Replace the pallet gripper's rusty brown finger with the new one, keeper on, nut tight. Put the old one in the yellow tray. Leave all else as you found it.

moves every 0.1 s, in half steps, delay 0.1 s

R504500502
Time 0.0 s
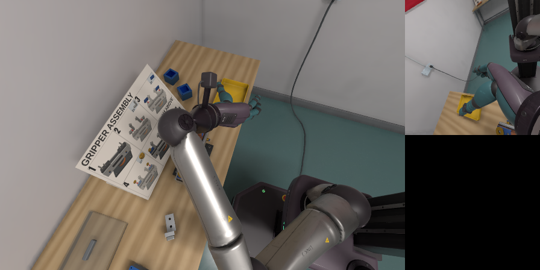C564 R523602335519538590594520472096t515488623i521606624m504606625r487607622l472604602e522617225

R504494502
R504480502e500482500
R502460501e499462502
R504444502e499446502
R504436502e499438502
R504436502e499438502
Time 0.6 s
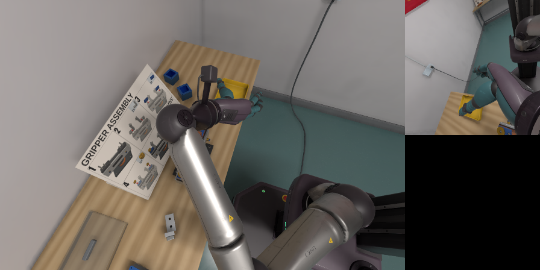C564 R523597335519538591594520472096t515488623i521606624m504606625r487607622l472604602e522612225

R504444502e500442500
R504462502e499458497
hold
R502492501
hold
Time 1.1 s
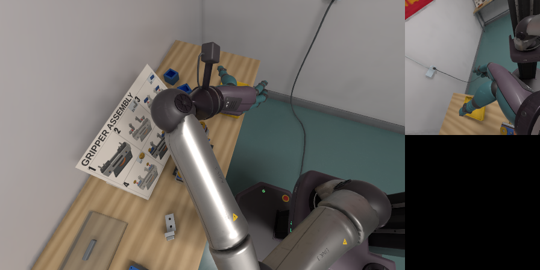C564 R523588335520538590594520472096t515488623i521606624m504606625r487607622l472604602e522602225

hold
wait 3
Ri501500500r500489501l500498501
Ri502500500m501500500r500458494l502476507
Rm502500500r502436467l506446496
Rr503448447l507438468
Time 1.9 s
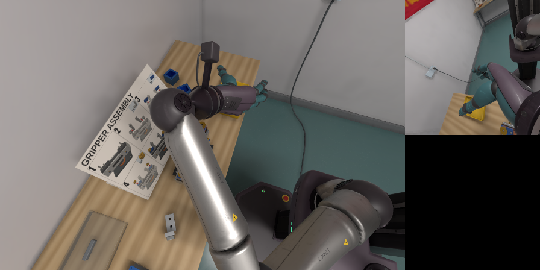C564 R523587335519538591594520472096t515488623i522605624m504606625r487591622l472598605e522602225

Ri501500500r502476456l504462454
Rl502488462
Rl500500484
Rt500501500i500499500m500499500r500501495l501500494
R501506503499490491500t500512501i500485501m500488500
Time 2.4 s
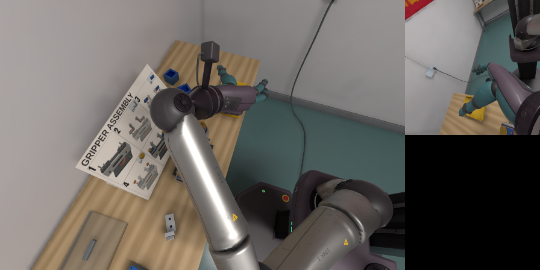C564 R523587335519538590594520472096t515488623i524605624m506606625r490540570l479539562e522602225

R495518502500474478500i500485501
R491532501502456464500t500514501i500487500m500488500r500500499
R487540499504444454500t500512500i500489500m500488500
R485544500505438448500t500513500i500488500m500488500
R484546502505434443500t500513500i500489500m500488500
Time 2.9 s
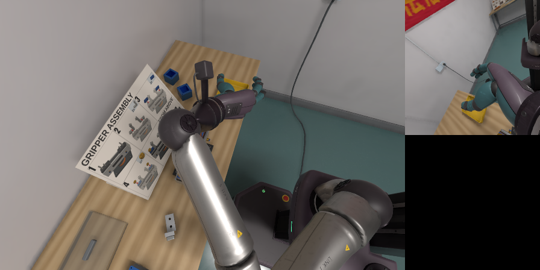C564 R521591336508535593599505490071t515504624i524587625m506591625r490540566l479539559e525607216

R484546502505434443500t500505500i500495500m500490500
R484546502505434443500t500503500i500497500m500495500
R484546502505434443500t500503500m500497500
R483544504505434443500
R483544504505432443500t501512498i500493499m500493498r500500498l500500499
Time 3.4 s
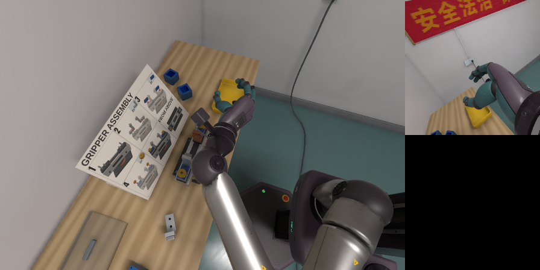C564 R516600336479535591588467533048t515515624i524577625m506578625r490540566l479539559e537615201

R483544504503432442500t500502500i500498500m500498500r500500499l500500501
R482544506503432442500t500499500i500501500m501501500r501500500l500500501
R482544506505432443500r500500501
R480544507505432443500
R481544505504432445500
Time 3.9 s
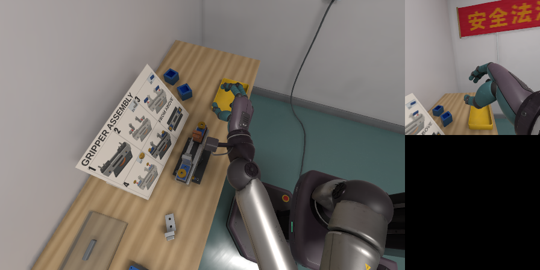C564 R511609336455546577546438564042t515518624i524575625m507576625r490540566l479539560e546609195

R480544507502434444500e474420546
R479544504502432444500e463420562
R478544506503432442500e452422577
R478544506502432444500
R478544506502432444500
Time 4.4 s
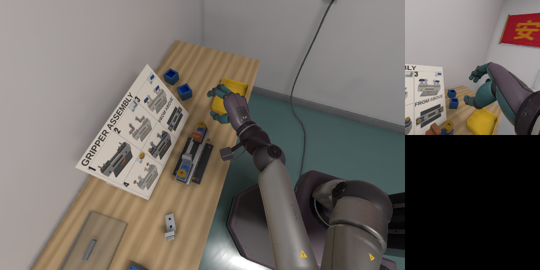C564 R505619336447564555488430570044t515518624i524576625m507577625r490540566l479539560e540595203

R475542507502432444500e447432610
R475540507502432444500e450444611
R475540507502432444500e454456609
R478538506502436449500e461468601
R480534507502442453500e468480586
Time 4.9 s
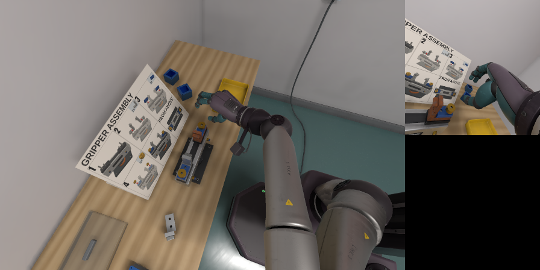C564 R500628337455583534434444550044t515518624i524576625m507577625r490540566l479539560e530583223

R487524505501458466500e477490564
R494514504
R499506502499488491500
hold
hold
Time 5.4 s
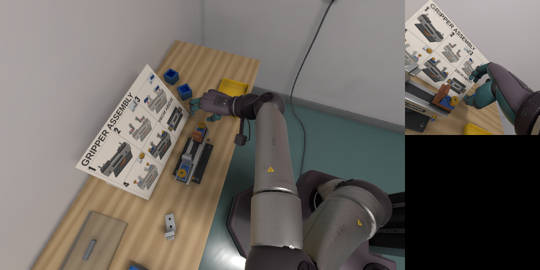C564 R497633337467591525413461529044t515518624i524576625m507577625r490540566l479539560e526580235

hold
hold
hold
R504498502
R506496502
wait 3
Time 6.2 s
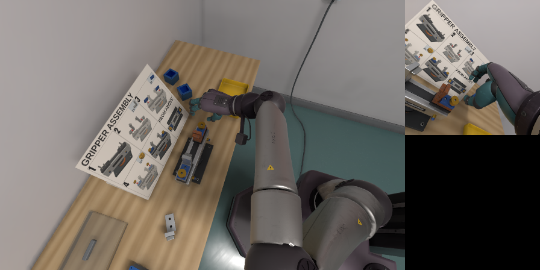C564 R497633337467591524412461528044t515518624i524576625m507577625r490540566l479539560e526580236

R501502503498502499500
R499510506489514489500
R498520510476526479500
R496530514466538468500e494514493
R497538518461544464500e486522503
R497550518464544463500e477532512
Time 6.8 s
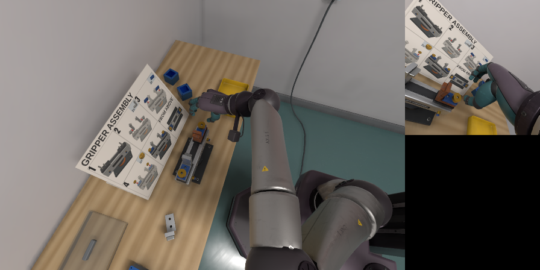C564 R497636338478596517413473541044t515518624i524576625m507577625r490540566l479539560e526580235

R499562517470538468500e473538517
R500568511479526478500e475536518
R502568505e480534511
R503558503
R504546502
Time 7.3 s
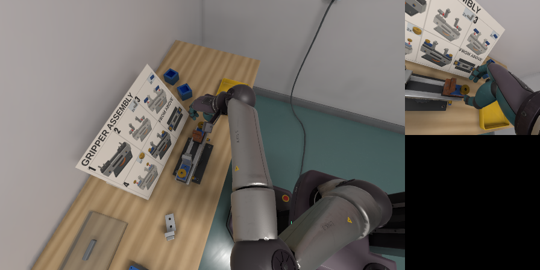C564 R497648340500600500422500563044t515518624i524576625m507577625r490540566l479539560e521587238

R504528502
hold
hold
hold
hold
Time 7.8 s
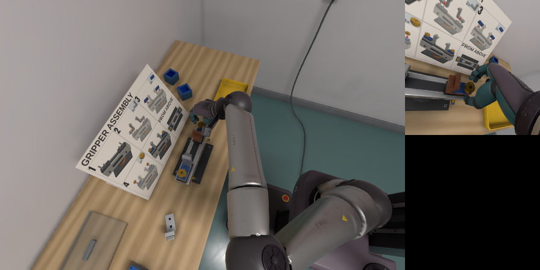C564 R497654340500600500423500563044t515518624i524576625m507577625r490540566l479539560e520589238

R502500501t500505500i500495500m500495500
hold
Rt500505500i500495500
Rt500504500i500495500m500495500
Rt500503500i500495500m500495500
Rt500503500i500495500m500495500
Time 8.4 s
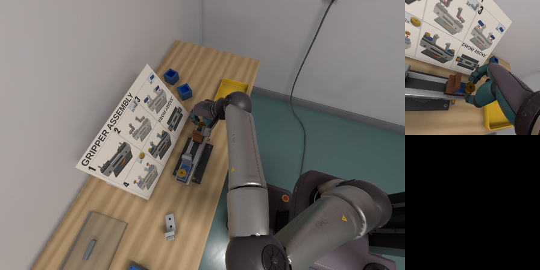C564 R497654340500600500423500563033t515523624i524570625m507571625r490540566l479539560e520589238

Rt500504500i500495500m500495500
Ri501500500m500495500
Rt500501500i500501500m500495500
Rt500506499i499495499m499497499l500500499
Rt501519494i498488497m499492496r500500497l500500498
Rt502521494m499491496l501500497
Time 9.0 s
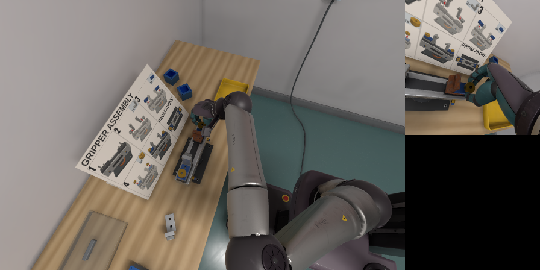C564 R497654340500600500423500563025t515526624i524567626m507564626r490540566l479539560e520589238

Rt502523492i498488496m500490495r500500497
Rt502524492i498486496r500500497l501501497
R502498501500496500500t502526491i498485496m500489496r500500497
R501498503500474500500i498485495r500500497l501501498
R500498504500448500500t502527490i498484495m499488495r500500497l500500498e494476556
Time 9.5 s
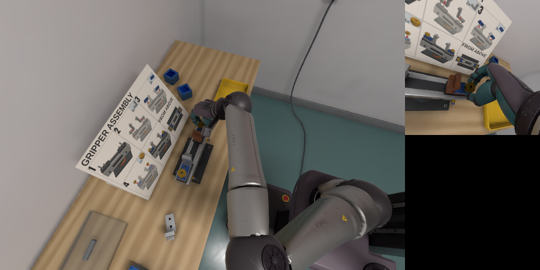C564 R497655340500600500422500563021t515528624i524565626m506563624r490540561l479540556e520589238

R500498504499426502500t503528490l500500498
R500498504499416502500t503529489r500501497l500500498
R499498506499412502500t504532487i497483494m500487494l500501498e492480596
R499498506499410502500t504535484i496482493m500486493
R498498506499410502500r500501499l500501499
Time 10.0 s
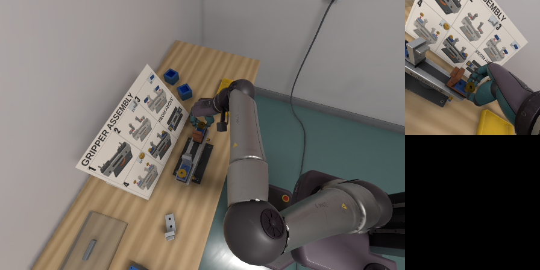C564 R497654340501600500403501523020t515528624i525564625m506562624r490541558l479540552e519584252

R498498506499416502500i496481493m500487494l500501499
R498498506501438503500t502535485r499501499
hold
hold
hold
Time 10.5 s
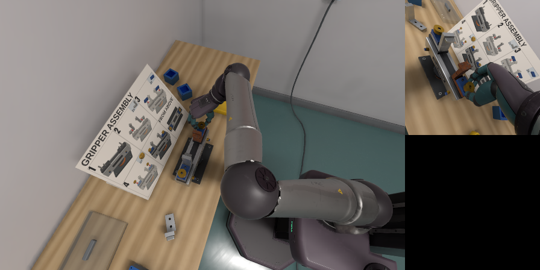C564 R497654340500600500404500474020t517528624i524565625m507561624r490542556l478542551e518583266

R500498504500498500500
hold
hold
Rt501527490i498485495m499491496r500501500
Rt500510498i499495499m500497499
Rt500499500i500501500m500501500r500499500
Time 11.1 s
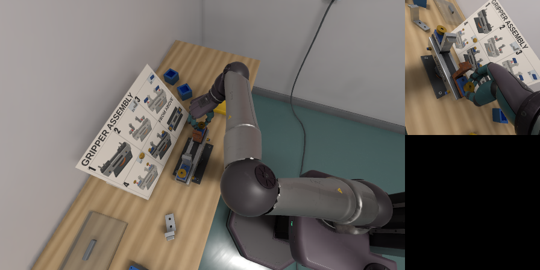C564 R497654340500600500404500471020t517528624i524565625m507561624r490542556l478542551e518583267

Rt500497500i500503500m500503500r500499500
Rt499496500i500505500m500505500
Rt498485499i500517499m500518500r500500503l500499504
Rt498480500i500518500m500521501r500499504l500499503
R503498499t499485500r500499507l501498506
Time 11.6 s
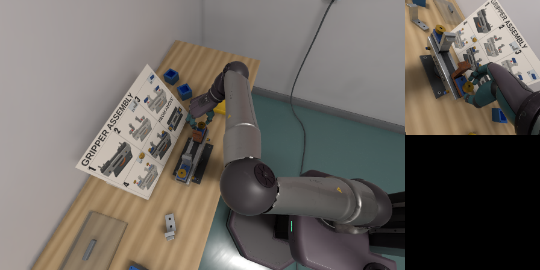C564 R496654341500600500404500471042t516518624i524577625m507573625r490541558l478541553e518583267

Rt499494500m499508500l500500503
Rr500500504l500500503
Rr500500502l500500502
Rr500500502
R500500500500506500500
R493500501500534500500l501500501e497506466
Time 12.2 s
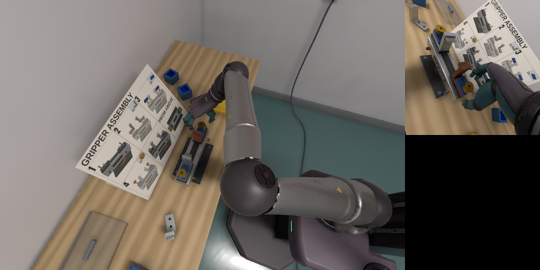C564 R496654341500600500404500472063t515508624i524586626m506585625r490540565l478540558e518583267

R484500502500568500500
R480502502500596500500
R477500503500602500500l500499501e500522398
R480500516502578501500
R481498529502546501500
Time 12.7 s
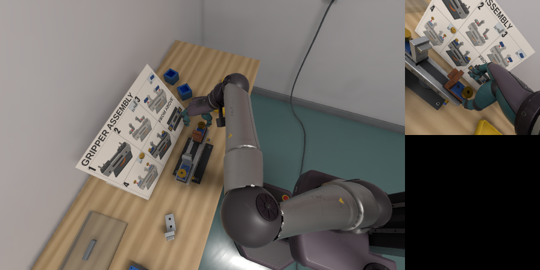C564 R493655341501600499402501520063t515507624i524586626m506585625r490540566l479539560e518584256

R478498536
R471498533t501505501
R464498517t501508501
R459498500t502510501
R465498481t505511501
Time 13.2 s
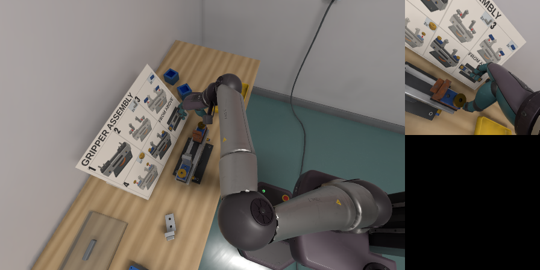C564 R488655347501600500406501534068t511503624i524586626m506585625r490540566l478539560e517588254

R474498465t507510501
R492500457t509506500
R510500456t509500500
R527500468t507496500e506496470
R536500483t504492500e505496483
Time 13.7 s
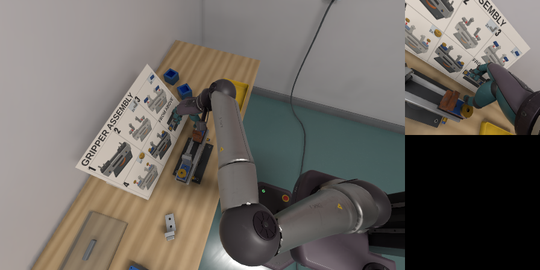C564 R484654340500600500406500533054t518517624i524586626m506585625r490540566l478539560e518587249

R538498503t501493500e501496503
R537500520t498492500e498496521
R527498533t496493500e494498534
R514498543t492494500e491504542
R497498542t490496500
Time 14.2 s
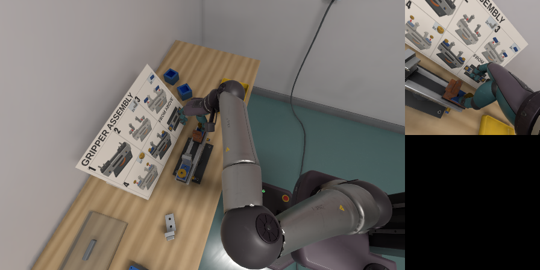C564 R490654341500600500406500534065t526506624i524586626m506585625r490540566l478539560e518587249

R482498538t488502500
R467498521t487509500
R457498504t490512500
R464498483t497512500
R475498468t502511500
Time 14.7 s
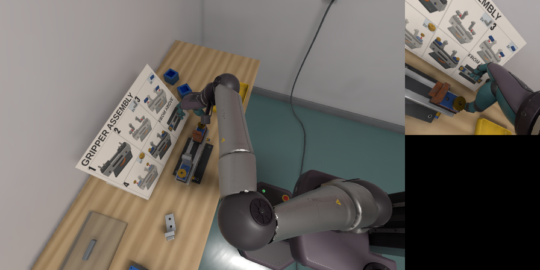C564 R486654346501600500406501534067t507504623i524586626m506585625r490540566l478539560e517588254

R491498459t506508501
R507498457t509504501
R523500466t510499501
R537500479t511493501e505496483
R542502498t508488501
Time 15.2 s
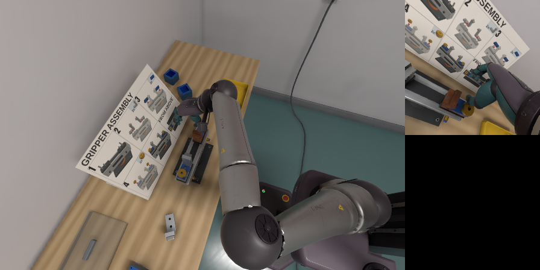C564 R485654340500600500406500533049t513521623i524586626m506585625r490540566l478539560e518587248

R542502520t504485501
R529502534t498485501
R516500544t494488500
R496498544t491492500
R480498537t490499500
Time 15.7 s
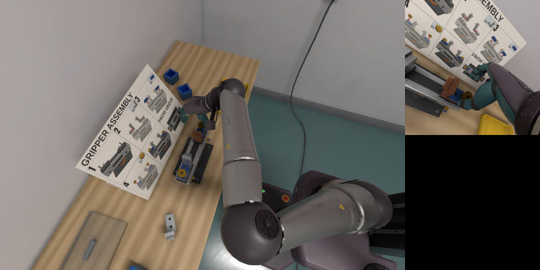C564 R491654343500600500406500534071t525500624i524586626m506585625r490540566l478539560e518586250

R467498521t489506500
R460498502t491511500
R462498482t496512500
R473498467t502511501e503508468
R490498457t506510501
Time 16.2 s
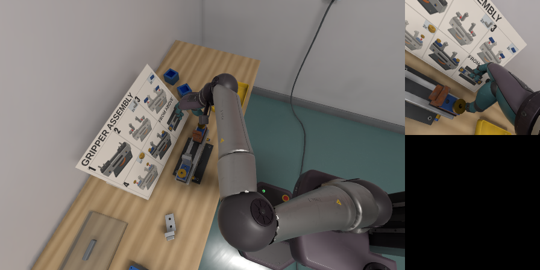C564 R485654346501600500406501533066t505504623i524586626m506585625r490540566l478539560e517587254

R507498457t511506501
R524500464t513500501
R537502479t512493501
R542502498t508488501
R541502515t503486501
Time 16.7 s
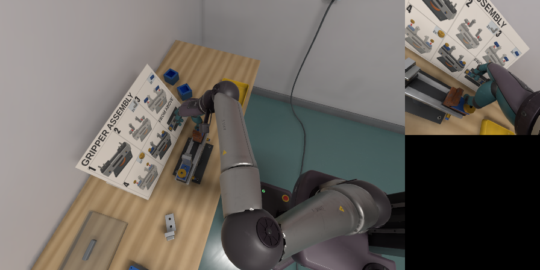C564 R487654339500600500406500533052t519519624i524586626m506585625r490540566l478539560e519587247

R539500516t498487501
R535500510t494489500
R525500502t492494500
Rt494499500
Rt497504500
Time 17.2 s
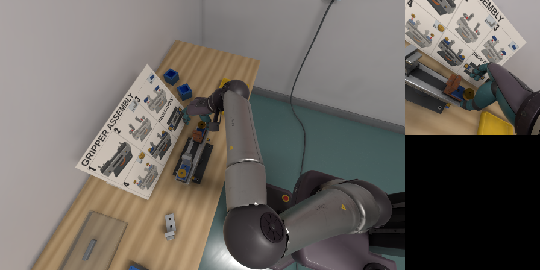C564 R493654341500600500406500534068t517503625i524586626m506585625r490540566l478539560e519585249

R504498502
hold
Rt500502500
hold
R497498503
R491498505e493510506
